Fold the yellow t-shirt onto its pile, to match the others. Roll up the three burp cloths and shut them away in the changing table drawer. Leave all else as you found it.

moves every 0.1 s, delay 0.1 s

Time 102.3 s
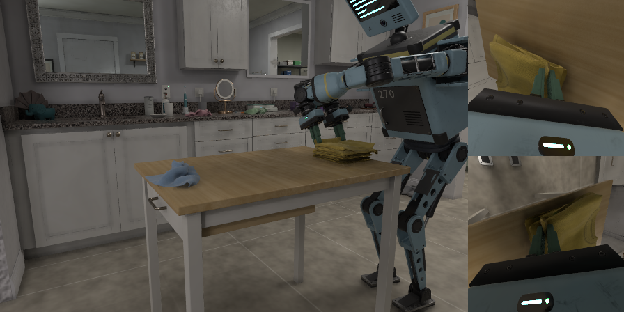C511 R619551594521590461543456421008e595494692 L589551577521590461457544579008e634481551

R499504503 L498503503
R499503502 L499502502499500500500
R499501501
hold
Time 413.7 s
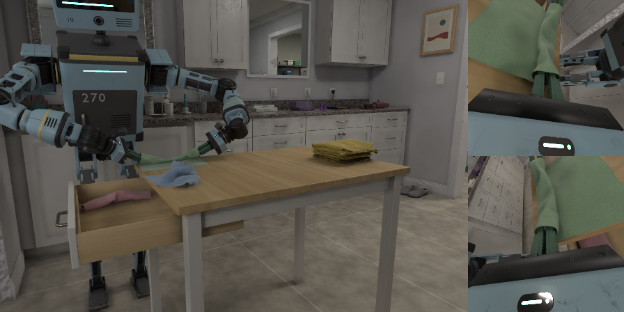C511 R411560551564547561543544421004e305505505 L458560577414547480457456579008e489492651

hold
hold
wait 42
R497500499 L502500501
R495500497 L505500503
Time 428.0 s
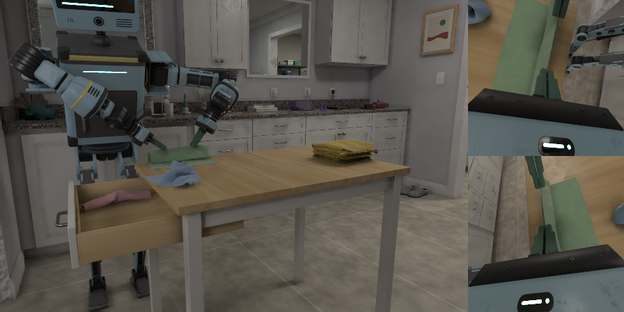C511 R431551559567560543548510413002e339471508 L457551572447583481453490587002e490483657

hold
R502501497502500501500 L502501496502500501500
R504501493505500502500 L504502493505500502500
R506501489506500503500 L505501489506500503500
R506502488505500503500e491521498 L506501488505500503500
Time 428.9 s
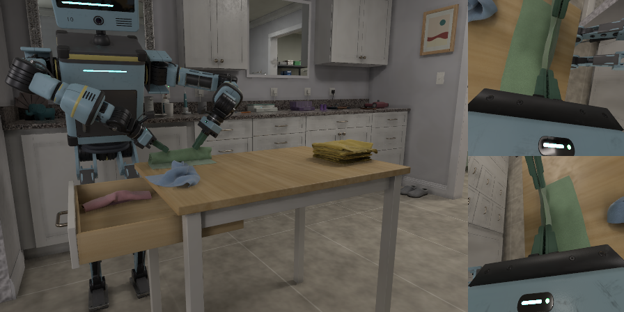C511 R435552552563558551547524415002e334485507 L460553565441580492454475585002e491487643

R504505491505500502500 L504506492505500503500
R504507492505500502500 L504508493505500503500
R504508493504500502500 L504508493505500502500
R504508494504500502500e502516505 L503508494504500502500
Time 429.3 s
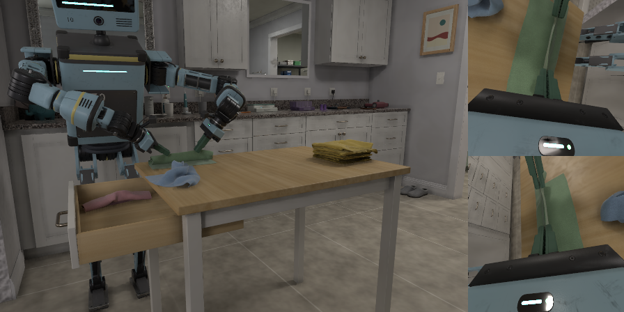C511 R437555548561557556546532417002e334493509 L462555562438578498455467583002e490490636

R503509494503501502500e501516506 L503509494503500502500
R503509494503501502500e502513506 L503510494502500501500
R503508495502500501500e503511505 L502509494502500500500
R501508497502500501500e502511504 L502508497502500500500
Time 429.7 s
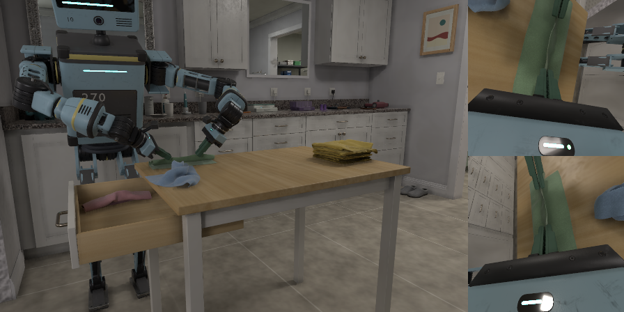C511 R439559546559556558544538418002e335499511 L464559559436577501456462582002e489493631

R501504499 L502503498
hold
hold
L500500500500500501500
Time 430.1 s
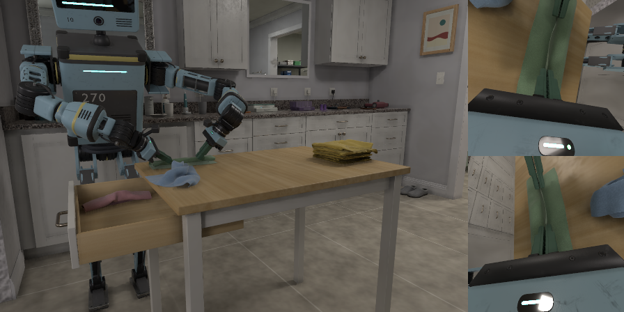C511 R439560545559555559544539419002e335500512 L464561559436577502456461581002e489493630

hold
hold
R500500500500500500515 L500500500500500500515
R500499499500500500506 L500500500500500500506
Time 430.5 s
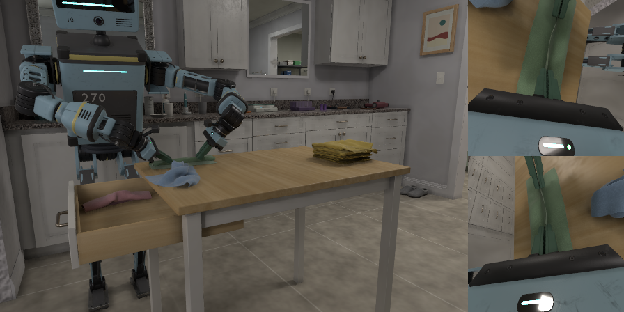C511 R439560545559555559544539419004e335500512 L464561559435576502456461581002e489493630

hold
hold
R501500500500500500506 L500499499500500500506
R501499500
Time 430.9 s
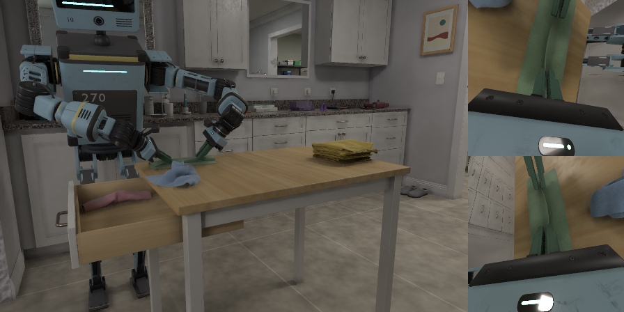C511 R439560545559555558544539419006e335500512 L464561559435576502456461581006e489493630

R500498500500500500509 L500498499500500499504
R500496500498500499500 L500496500499500499500
R499494501496500498503 L500493501496500498503
R499492502494500497500 L500492502494500497500
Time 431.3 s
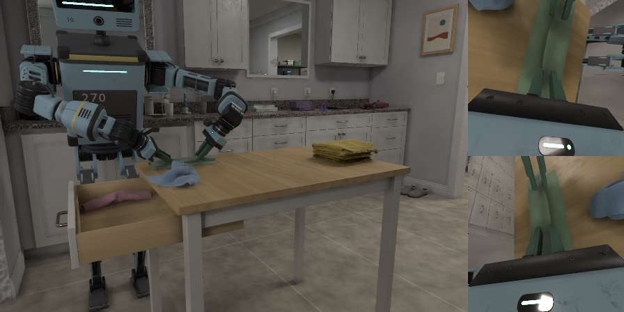C511 R439559545560556557544537418019e335498511 L464559558436577501456463582018e489492631

R499491502493500496504 L499491503493500496504
R498491503492500495500 L498491505491500496500
R496492506490500495504 L497492506490500495504
R496492508488500494500 L496493508489500494500
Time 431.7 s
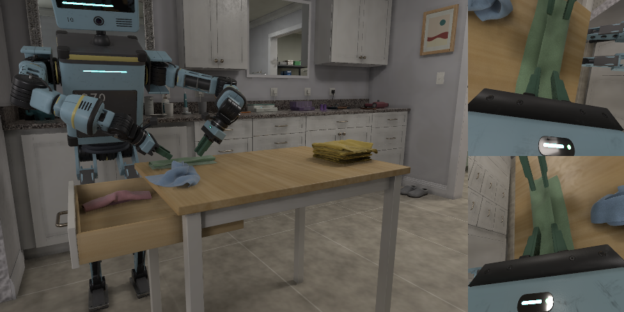C511 R438555546564558551546524415026e333491508 L464556560441580491454476585026e491489640

R496493509488500494504 L495493509488500494504
R495494510488500494500 L495494509488500494500
R495496511488499494503 L495496509488500494503
R495499511489499494500 L495498510488500494500
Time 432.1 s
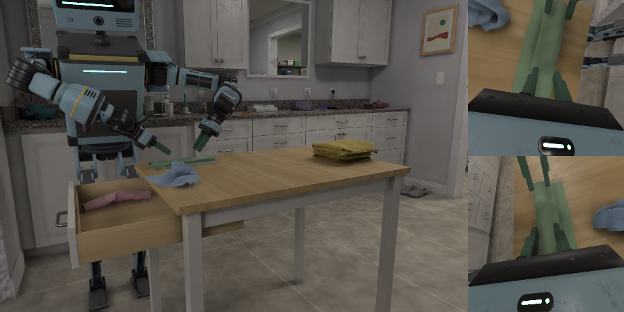C511 R436552550569560540547504412034e338475508 L461553564449583477453496588033e491485652

R495502511489500494503e531457520 L495501510489500494503
R495503508490500495500 L496502509490500495500
R496503506491500496500 L497502507491500496500
R497502503495501497500 L498502504495500498500
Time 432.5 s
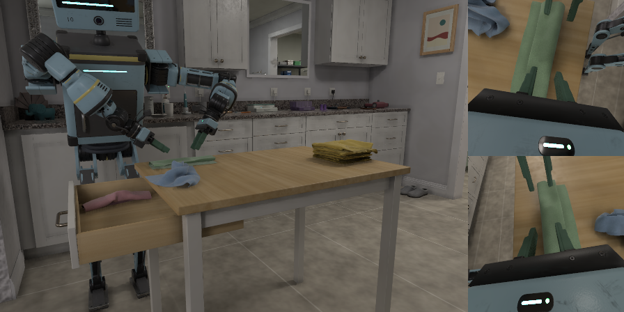C511 R434553554574559531548486413036e350460516 L459553568457582463453514587036e489482662

R499500501498500499500
hold
hold
Re498502498
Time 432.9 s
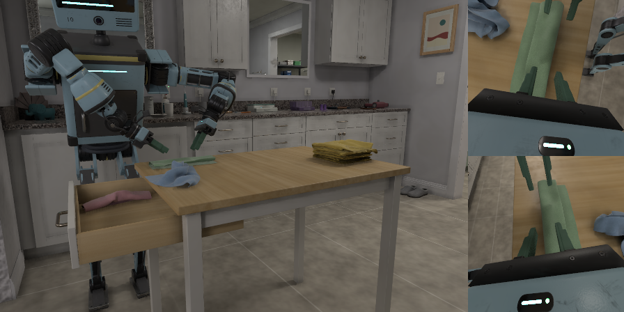C511 R433553555575559529547482414036e351459517 L459553568458582461453517587036e489482662

Re494507494
Re491511491
Re490512491
R500500500e490512492
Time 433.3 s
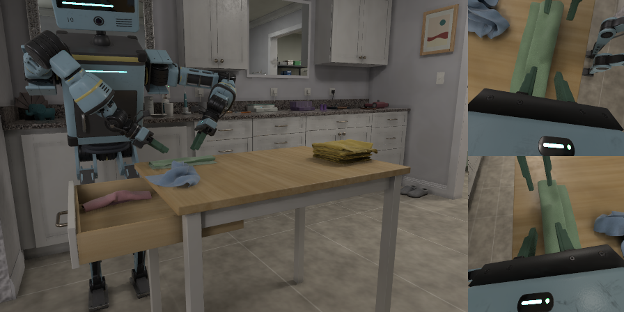C511 R433553555575559529547482414036e347463514 L459553568457582461453517587036e489482662

Re491511493
R500502501499501500500e495509496 L499503501499500499500
R499505501495501500500e506499504 L499505501496500497500
R499508502492501500500e516490512 L500508501494499495500
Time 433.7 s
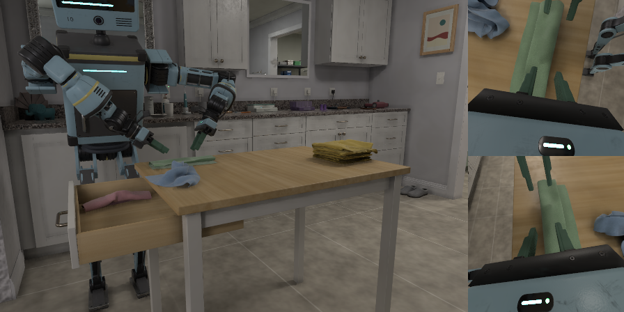C511 R434553555575560527547481414036e346465513 L459554568459582460453519586036e489482663

R499512503490501500500 L500511501493499494500
R500511503490501499500 L500511501493500494500
R499511502492501500500 L499511501494500496500
R499510501494501500503 L499510501496499497500
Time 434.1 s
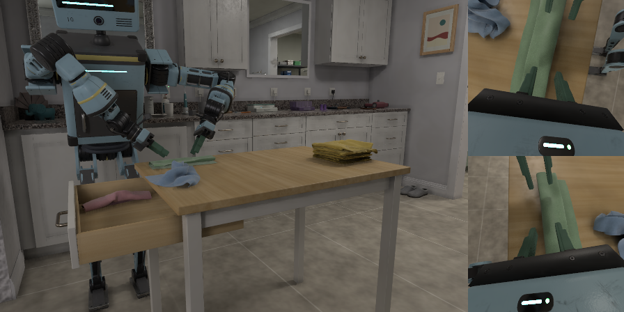C511 R433558556576562518545469417036e354462520 L459559569466580451455531584036e488482665

R500508500 L500508500
R501506500499500500492 L500506499500500500495
R501504499500500500500 L501504499
R500503498500500500491 L501502498500500500491
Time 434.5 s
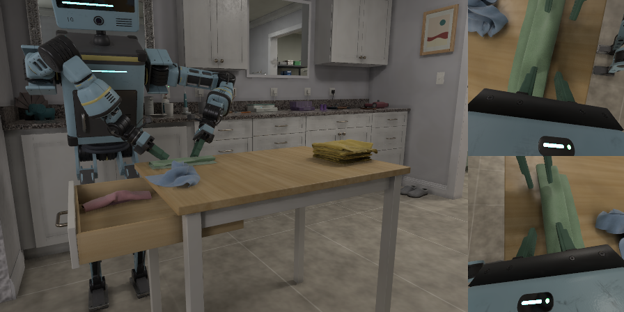C511 R433561556576563515545465418031e356464521 L459562569467580450455534583030e488483665

R501501498 L501501498
R501501498500500500495 L501501498500500500495
R501501498 L501501498
R501501497500500500495 L501502497500500500495
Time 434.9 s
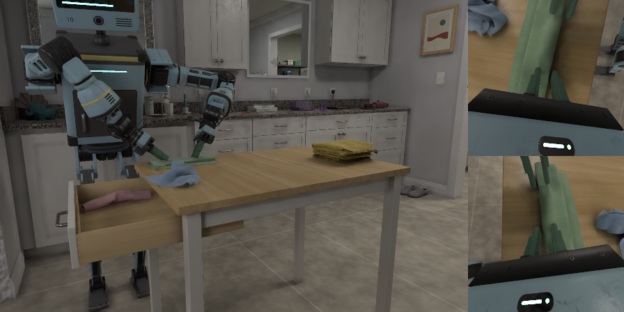C511 R434562556576563515545465418021e356465521 L459562568467580449455534583021e488484664

R501501497 L502501497
R501501497500500500496 L502501498500500500496
R501500497 L501501498
R501500498500500500497 L501501498500500500497
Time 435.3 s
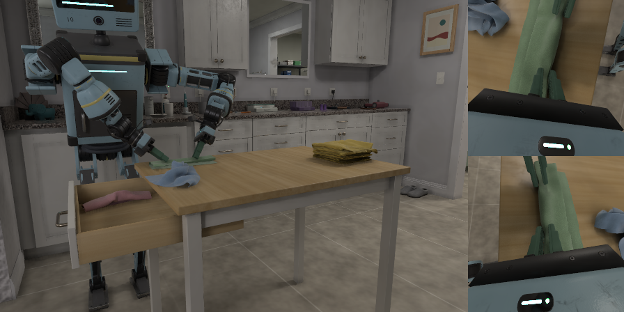C511 R434562554576563515545465418012e355465520 L460563567467580449455534583012e489485663

R502501498 L501500498
R501501498500500500495 L501500498500500500495
R501501498
L501501499
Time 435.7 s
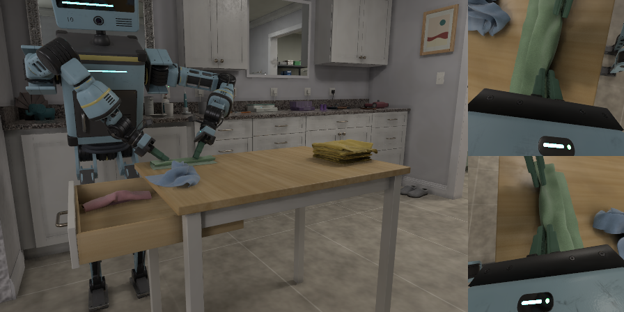C511 R435562554577562515545465418005e355466520 L460563566467580449455534583006e489485662

hold
hold
R499500501502500502500 L500499502502500500500
R498498502504500503500 L499497504503500501500
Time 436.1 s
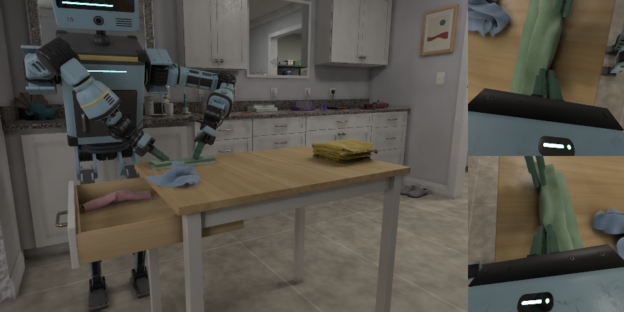C511 R435562553577562515545465418005e355465520 L460563566467580450455534583006e489485662

R498496504505500503500 L497495505504500502500
R497494505505500503500 L496494505505500503500
R497493504505500503500 L497493505505500503500
R498493503505500503500 L498492504505500503500
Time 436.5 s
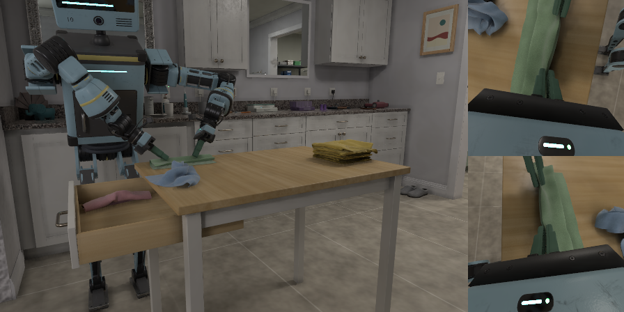C511 R434560555574565520546473415004e353463518 L459561568464582455454527585005e489484663

R500493502506500503500e495496496 L500492502506500503500
R501492500507500503500e495497496 L501492500507500503500
R501492498507500504500e492498494 L501492498507500504500
R501491497507500504500e491499493 L501492497507500504500
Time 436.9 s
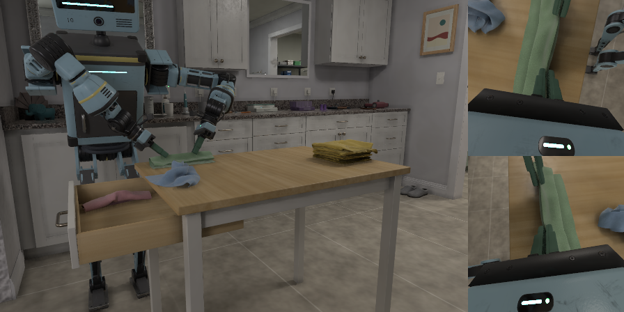C511 R434557555571566526547483413003e350462516 L459557569460584463453516587005e489484661

R501493497508500504500e490503492 L501493496508500504500e503500487
R502493495508500504500e489506491 L501493496508500504500
R504494494508500504500 L503493494508500504500
R505496493509500504500 L504496493509501505500
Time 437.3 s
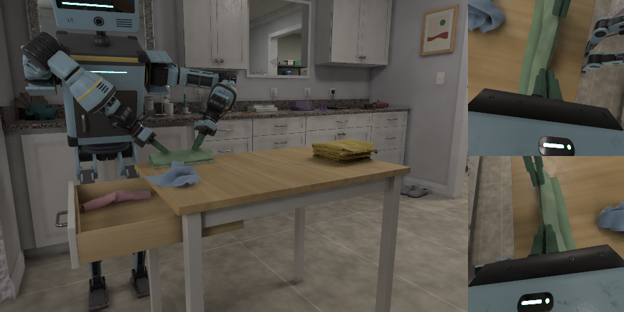C511 R434553554566567533548496412003e346464513 L459554567455585472452503588005e490484655

R505496491509500504500e488519491 L505497490508501504500
R505497489508500504500e488521492 L505498489508500504500
R505499489507500504500e490521494 L505499489507499504500
R505501490506500503500e493520496 L505501490506500503500
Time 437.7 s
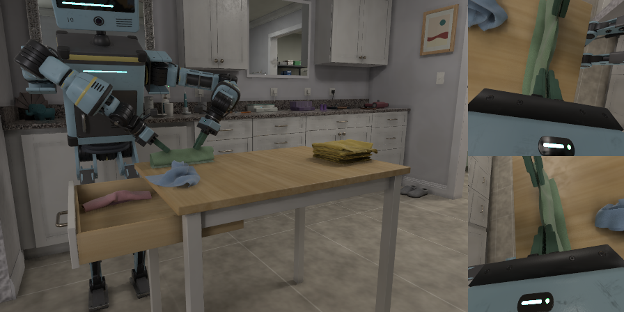C511 R437552550562567542547510413003e341473510 L462552563449584483453489587005e491486646

R506501490506500503500e495519498 L506502490506500502500
R506501490505500503500e497518500 L506502490505500503500
R505501491505500502500 L505502490505500503500
R505502491505500502500 L504502491505500502500
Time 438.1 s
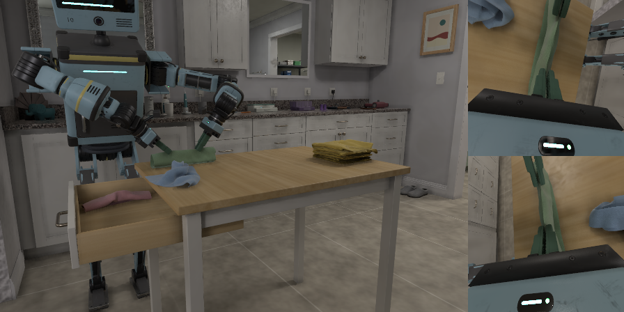C511 R439552545558565548547521414003e340481509 L465553558444583491454478586005e491488638

R505504491505500502500 L504503492505500502500
R504505493505500502500e501517503 L504505492505500502500
R504505493504500502500e501518504 L504506493504500502500
R504506492504500502500e502517505 L504506493504500502500
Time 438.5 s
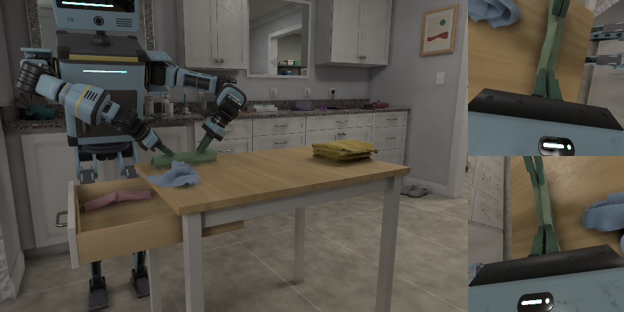C511 R441555541556564553546529416003e340488511 L466555555442581497455471584005e490490631

R504506493504500502500e504515506 L504506494504500502500
R503508495503500502500e504514507 L503508495503500502500
R503507495502500502500e504513507 L503507495502500501500
R502508496502501502500e503513506 L502508496503500501500
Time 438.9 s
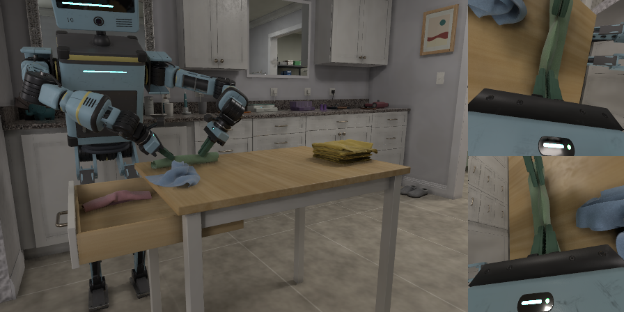C511 R443557539554563556545534417003e342494514 L468558552440580500455466583005e488492625

R501508497502501501500 L502507497
R501505497502500500500 L501505497502500501500
R501503498 L501504498
hold
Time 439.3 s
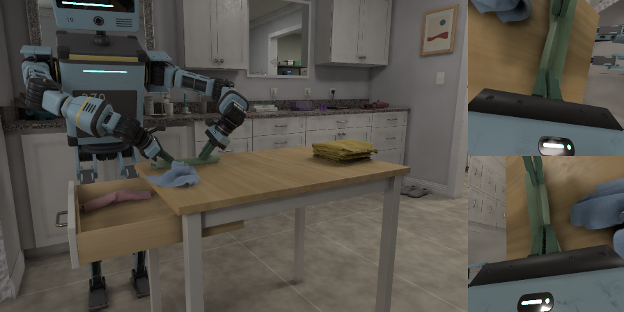C511 R443560537554562557544537418003e343498515 L468560551438579503456462582005e487494621

hold
L500500500
R500501500500500500514 L500500500500500500515
R500500500500500500505 L500500500500500500503
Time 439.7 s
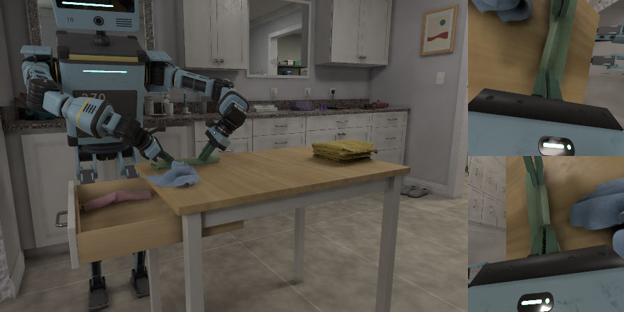C511 R443560537554562557544537418011e343498515 L468560551438579503456462581006e487494621

hold
L501500499
R500500499500500500506 L501500499500500500506
R501500499
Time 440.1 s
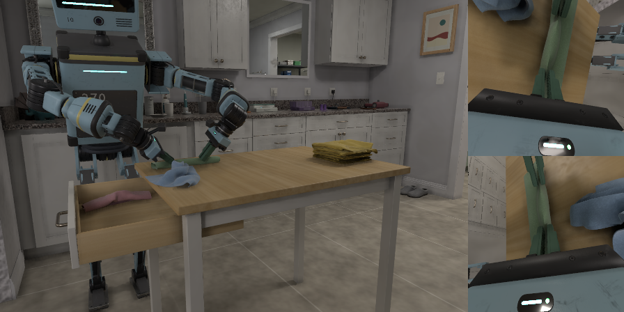C511 R443560537554562557544537418007e343498515 L469560551438579503456462581012e487494621

R501499500500500500510 L500499500499500500506
R500497500 L500496500499500499500
R499494500498500499503 L499494501498500498500
R498491501496500498500 L499492501497500496504
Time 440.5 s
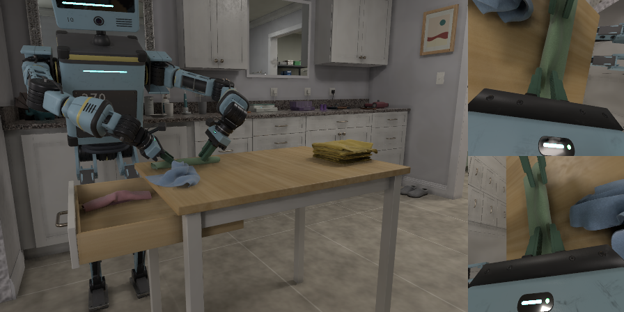C511 R443559537554562557545536418020e342497515 L468559551439580502456464582018e488493622

R496489501495500498500 L499490502496501495516
R492486499495500497500 L498490502495501493500
R488483496495500496500 L496491503496501491512
R481480492495500495500 L493491502498502489500
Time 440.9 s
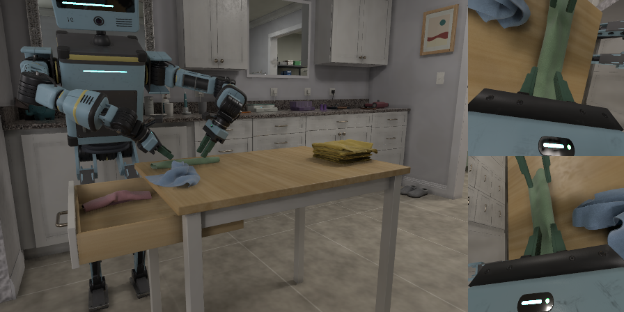C511 R440552537557564552546527415020e336490509 L467555552448586497453474585046e490490628

R474477489495500494503 L491491501498502488512
R470476487495501494500 L489491501497502487500
R469477487495501494500 L489492501497502487512
R472480489495500495500 L491494500498502488500
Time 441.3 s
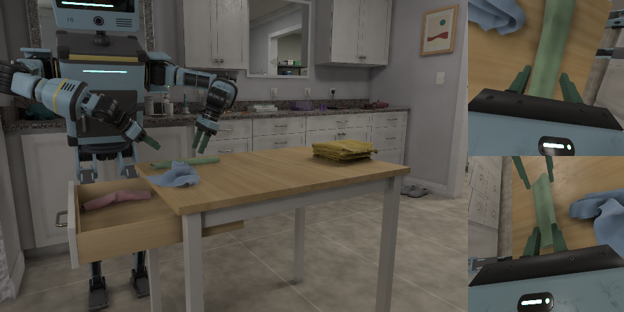C511 R428542531564562546547516413023e321482501 L463551552466594495452487587070e491486630

R478484491496500496500 L493495500499501490500
R487490495498500497500 L496497500499501494500
R495496498499499499500
R499500500500499500504
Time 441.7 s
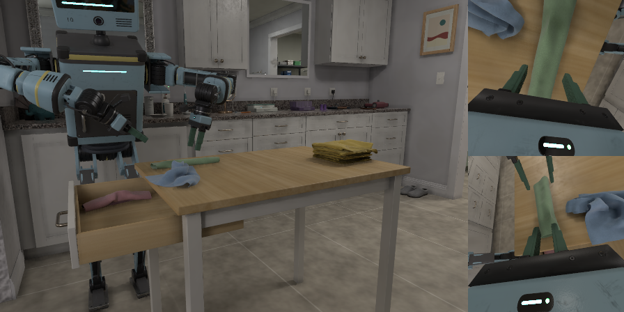C511 R421538529566561543548510413023e312478499 L461550552475597494452493588070e491484630

R501500500500500500500 L500500500500500500500
hold
R500500500500500500497
hold
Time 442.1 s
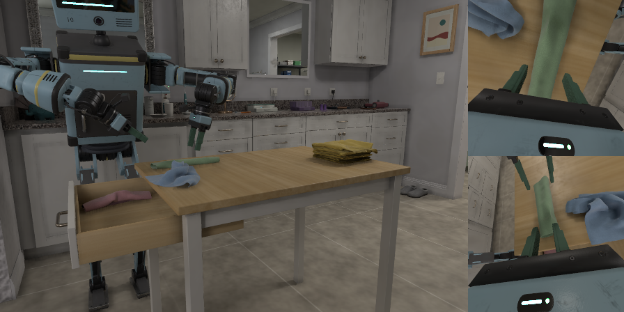C511 R422538528566561543548510413024e312478499 L461550552475597494452493588070e491484630

R500500500
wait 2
R499500497497499498500 L500500500500500499500
R497500493492497494500 L499501500500500498505
R495500491490495492500
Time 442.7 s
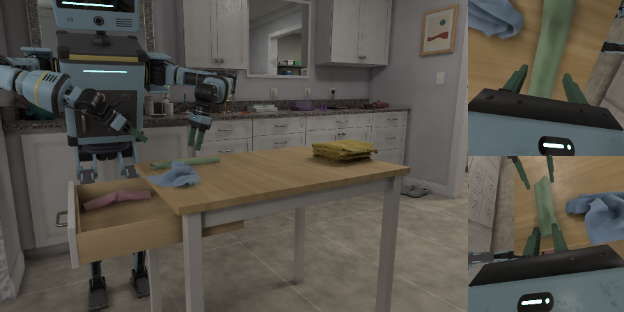C511 R421538528567561542549506413024e311479499 L461550552476597494452493588070e491484630

R494501491489495492500 L498501500501500498500
R495501491488495492500e490501499 L498501499
R495501491488495492504e490501499 L498502499500500498500
R494500490487495492500e489503499 L498502500500500497500e500496497
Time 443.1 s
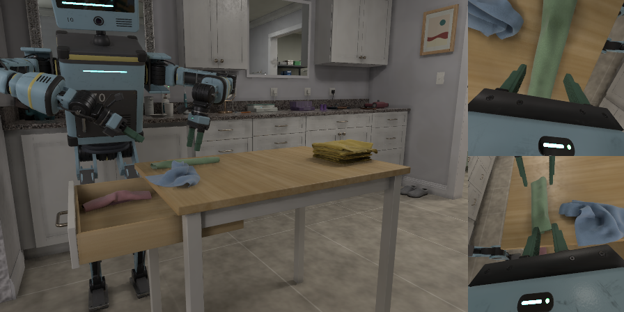C511 R419538524572559537555484418024e306480498 L460550552479598495452494588075e491485628

R494500490487494492500e488504500 L497501500500500497500
R494500489486494492497 L497501499500500497500
R494501489486495492500 L498502500501500498500
R493501489485495492500 L498502500501500498500
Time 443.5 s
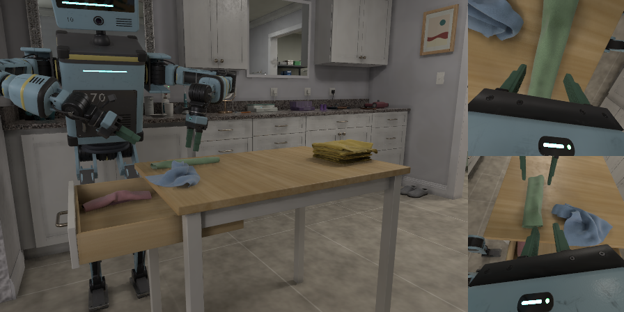C511 R416538518577556530558458430025e301482498 L459551552483599496452496588075e490483627

R493500489485495492500 L497501499500500497505
R492500489485495492500 L496502499500501497500
R492500488484495493500 L497502499500501498500
R493501488484495493500 L498502499500500498500
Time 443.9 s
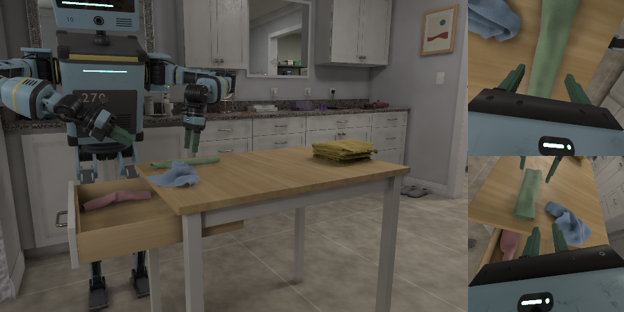C511 R413538514581553525557439445025e295484499 L458552551487599496453497588080e490484625

R494501489484495494505 L497502500501500498500
R493501490484495494500 L497502499501500498500
R493499488483495494496 L498501499500500498500
R492501488483496495500e491497500 L498502499500500498503
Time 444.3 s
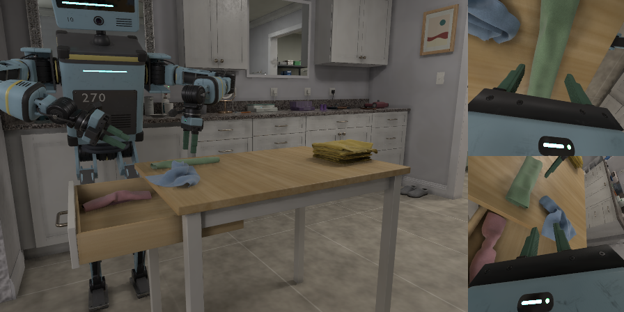C511 R410538509584550518553422466030e290485499 L457553551490599497452498588080e490484624

R492500489483496495500e492495500 L498502499
R492501490483495495500e490500501 L498502500500500499500
R492500489483495495500e488507503 L498501500500500498497
R492501489483496496500e488508503 L498501500
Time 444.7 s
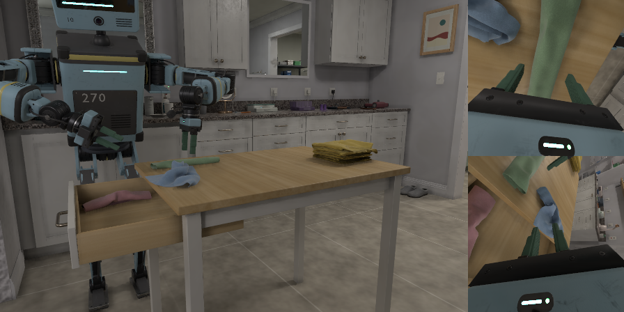C511 R407538504587547511548413492026e286486500 L456554551492600497452499588083e489484622

R492500489483497496505e489504503 L498501499500500499500
R492501489483496497500e489505503 L499502500500500499500
R492500489483496497497e489507504 L499502499500500499500
R491501490483497497500e488509505 L499502499
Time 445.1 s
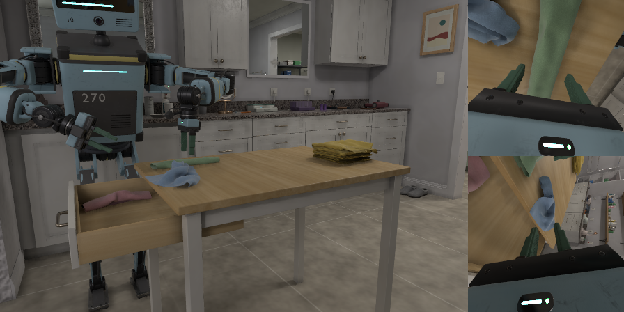C511 R403538499590544505543411518031e281488501 L455554551494600497452500588080e489485621

R491499489482497497500e487509505 L499501499500500499500
R491500490482496498500e488510505 L499502500501500499505
R491500490482497498500e488510506 L499502500
R491500490482497498500e489509506 L499501500500500499500
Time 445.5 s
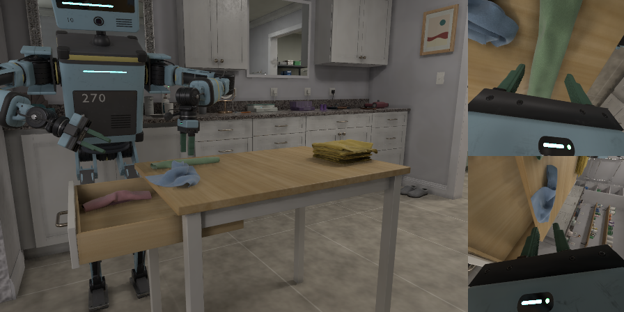C511 R399538495591541498537418543028e276492503 L455555550495600498452499588085e489485620

R491501490483497498500e490508506 L499502500500500499497
R492501490483497499500e490509506 L499502500
R491500490482497500500
R491500490482497500500 L499502500
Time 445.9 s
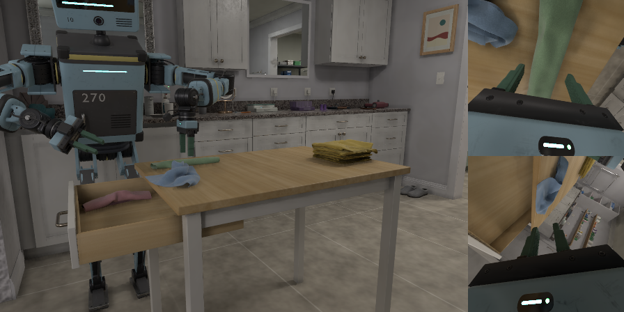C511 R396538490593537492533432566028e271495506 L454556550496600498452500588082e489485620

R492499490482498499500 L499502499500500499500
R493500493487499500500
R496500497494499500500 L500501500
hold
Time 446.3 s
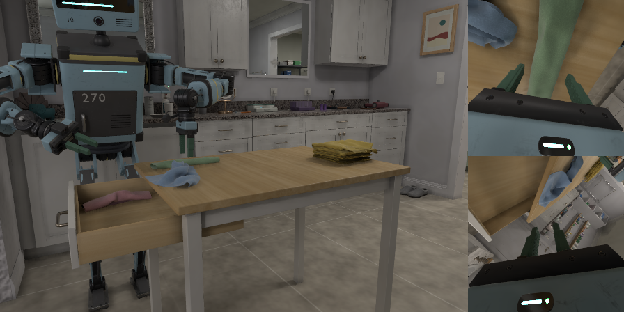C511 R392538487593534487531448580028e268498508 L454556550497600498452500588082e489485619

hold
hold
hold
R496500496493499500504 L499501500
R492500492485498501500
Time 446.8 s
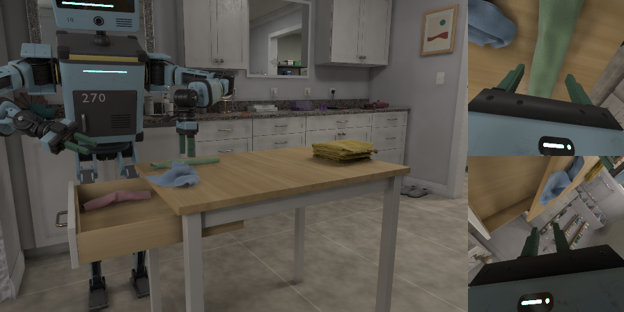C511 R392538487593534487530449581028e268498508 L454556550497600498452500588082e489486619

R490501491482498501500 L499502500501500499500
R490500491482498501500 L499502500
R491500490482498501500 L499502500
R491499490481498501500 L500502500
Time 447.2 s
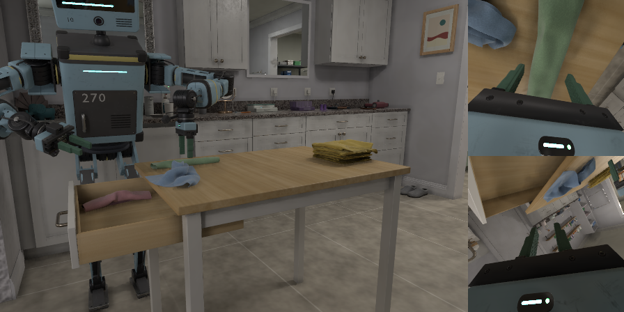C511 R388538483593531481527473592032e264501511 L454557550498600499452500588082e488486619

R490500491482498502503 L500503500
R490500491482498502500 L499502499
R490500491482498502495 L499502499500500499500
R491500492483499502500 L499502500
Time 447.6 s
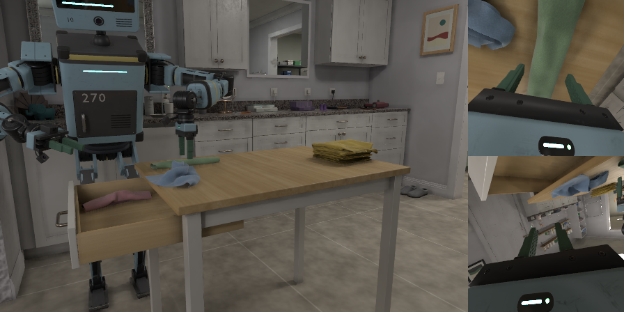C511 R384538479593527476524501597034e261504514 L453558550498600499452500588082e488486618

R490499492482499502500 L499502500
R490500492482498503500 L500502500
R490500491482498503500 L500503500
R490499492482499503500 L500503500501500499500
